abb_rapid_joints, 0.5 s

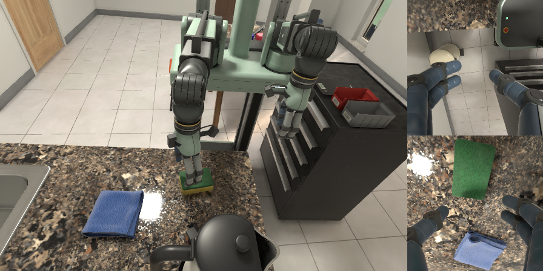R joints 5 97 116 0 -94 -30, 590 -223 1007, 4 -1 -100, 91 42 3, 71, tips 0 -45 146, 12 44 146, -12 43 147. L joints -15 107 55 0 -107 9, 490 52 1084, 0 0 -100, -99 11 0, 37, tips 0 28 145, 12 -26 146, -12 -27 147. Torso joints 681. Camera 973 -220 1503, -72 7 -69, 2 100 8
T_ROB_R: MoveAbsJ [5.4,96.5,115.5,-0.5,-94.1,-30.1], vmax, fine, tool0;
T_ROB_R: g_MoveTo 71.5;
T_ROB_R: Set_thumb [0.0,-44.9,145.6];
T_ROB_R: Set_index [11.5,44.0,146.4];
T_ROB_R: Set_middle [-11.5,43.4,146.6];
T_ROB_L: MoveAbsJ [-15.0,106.8,55.1,0.0,-106.7,8.9], vmax, fine, tool0;
T_ROB_L: g_MoveTo 37.2;
T_ROB_L: Set_thumb [0.0,27.7,145.4];
T_ROB_L: Set_index [11.5,-26.3,146.5];
T_ROB_L: Set_middle [-11.5,-26.9,146.8];
Set_torso [680.9];

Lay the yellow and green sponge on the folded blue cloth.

T_ROB_R: MoveAbsJ [2.1,96.7,104.6,0.0,-96.7,-14.1], vmax, fine, tool0;
T_ROB_R: g_MoveTo 71.4;
T_ROB_R: Set_thumb [0.0,-44.6,145.4];
T_ROB_R: Set_index [11.5,44.2,146.3];
T_ROB_R: Set_middle [-11.5,43.7,146.6];
T_ROB_L: Set_thumb [0.0,28.5,145.7];
T_ROB_L: Set_index [11.5,-26.2,146.5];
T_ROB_L: Set_middle [-11.5,-27.1,146.8];
